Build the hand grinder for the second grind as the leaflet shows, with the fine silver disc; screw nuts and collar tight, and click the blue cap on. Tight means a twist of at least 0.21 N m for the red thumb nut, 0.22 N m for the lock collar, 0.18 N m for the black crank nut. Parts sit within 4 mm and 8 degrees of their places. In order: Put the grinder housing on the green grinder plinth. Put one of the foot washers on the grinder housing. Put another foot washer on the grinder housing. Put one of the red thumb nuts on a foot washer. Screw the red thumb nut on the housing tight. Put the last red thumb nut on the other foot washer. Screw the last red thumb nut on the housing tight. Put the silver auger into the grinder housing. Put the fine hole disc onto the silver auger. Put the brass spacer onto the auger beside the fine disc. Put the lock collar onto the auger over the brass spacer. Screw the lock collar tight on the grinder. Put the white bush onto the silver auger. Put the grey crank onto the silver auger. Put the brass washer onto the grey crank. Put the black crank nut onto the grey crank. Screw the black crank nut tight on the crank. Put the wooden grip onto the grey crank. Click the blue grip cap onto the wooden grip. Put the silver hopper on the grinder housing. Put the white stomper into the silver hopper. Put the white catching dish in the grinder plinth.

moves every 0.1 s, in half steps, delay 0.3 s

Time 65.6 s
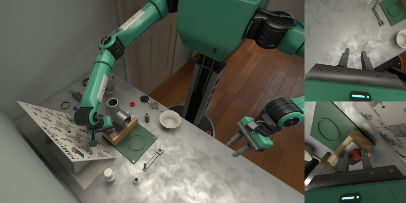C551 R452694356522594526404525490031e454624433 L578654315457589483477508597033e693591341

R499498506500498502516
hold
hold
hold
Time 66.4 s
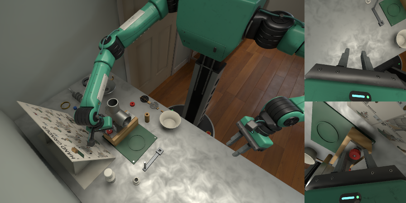C551 R452694356521594526404525490047e454624433 L578654315457589483477508597033e693591341

R500498502476402474500
R500498504476402474500
R500498504476404474500
R500498504478404474500
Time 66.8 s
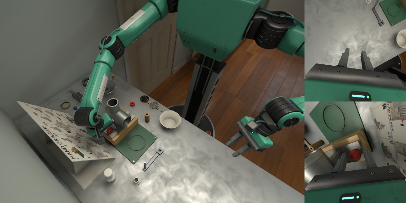C551 R452694356521594526435534432047e454623432 L578654315457589483477508597033e693591341

R500498504478402474500
R502498502476402474500
R502498502477402472500
R500498504479402472500
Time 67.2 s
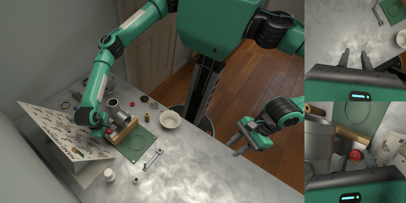C551 R452694356521594526504526404047e454622432 L578654315457589483477508597033e693591341

R500498504478404474500
R500498504476402474500
R500498504476402474500
R500498502476402474500
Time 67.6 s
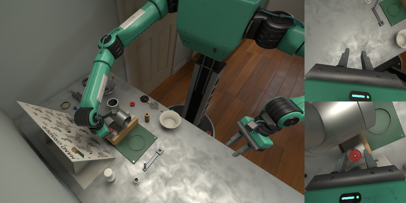C551 R452694356522594526572503430047e454622432 L578654315457589483477508597033e693591341

R500498502477404472500
R500498502477404472500
R500498504476402474500
R500498504476402474500
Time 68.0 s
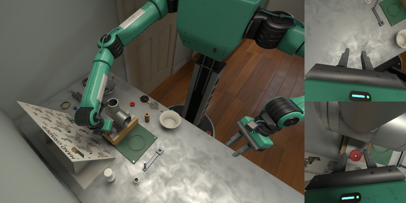C551 R452694355522594526598479497047e453621432 L578654315457589483477508597033e693591341

R500498504478402474500
R500498504478404474500
R502496502476402474500
R502498502476402474500
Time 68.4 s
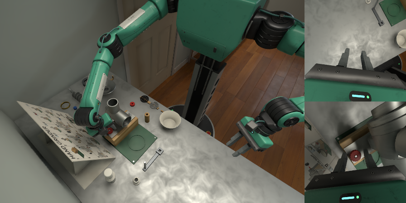C551 R452694356521594526568466565047e453621432 L578654315457589483477508597033e693591341

R500498504479402472500
R500498504479402472500
R502498502480410476500
R502500504487444485500
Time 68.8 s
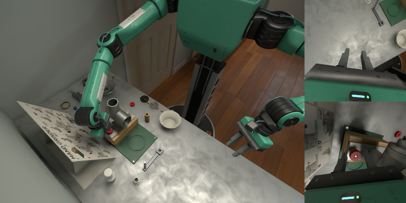C551 R452694356521594526499473596047e453620432 L578654315457589483477508597033e693591341

R502498504495480493500
R500498504
R500498504500500500460
R500498504500500500460
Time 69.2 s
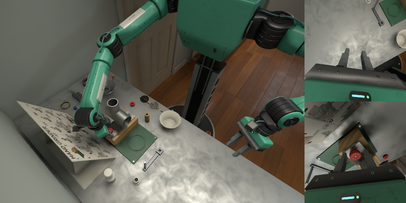C551 R452694356522594526456486588047e453620432 L578654315457589483477508597033e693591341

R500498502500500500465
R500498504
R500498504502508502500
R500498504509542511500
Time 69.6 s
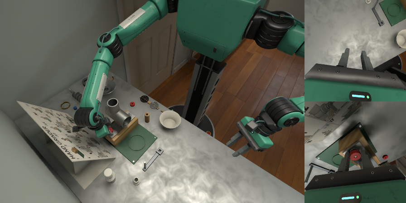C551 R452694355522594526455486588031e453620431 L578654315457589483477508597033e693591341

R500498504518576522500e508508497
R499498506523592528500
R499498506525598529500
R501498506526598527500
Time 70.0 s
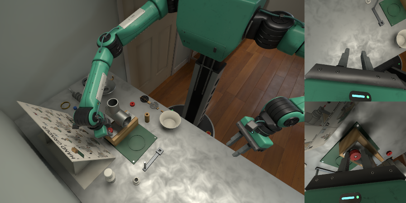C551 R452694355522594525484478596031e453621432 L578654315457589483477508597033e693591341

R502498504526598527500
R502498504524598526500
R502498504524598526500
R500498504522598526500
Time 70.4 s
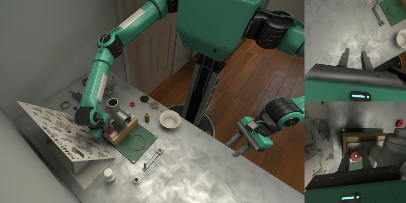C551 R452694355521594526548467581031e453621432 L578654315457589483477508597033e693591341

R500498504521598528500
R500498504523598528500
R499498506523596528500
R499498506523598528500
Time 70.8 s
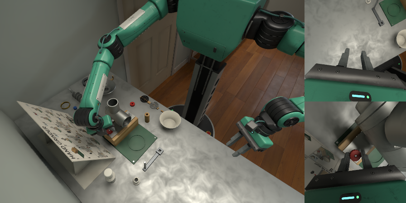C551 R452694355522594526596474511031e453622432 L578654315457589483477508597033e693591341

R499498506523598528500
R499498506523598528500
R500500504523598528500
R500502504525598529500
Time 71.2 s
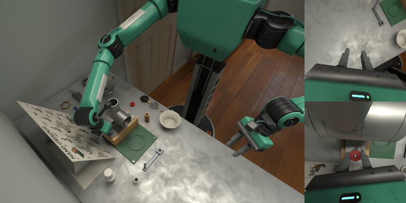C551 R452694355522594526581497441030e453622432 L578654315457589483477508597033e693591341

R499502506527596529500
R499500506525596529500
R499498506525598529500
R501498506526598527500
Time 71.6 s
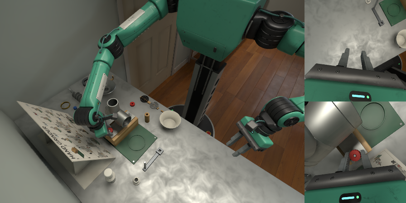C551 R452694355522594525520520404031e453623432 L578654315457589483477508597033e693591341

R501498506526598525500e513510489
R501498506526598525500
R501498506524598526500
R502498504523598528500
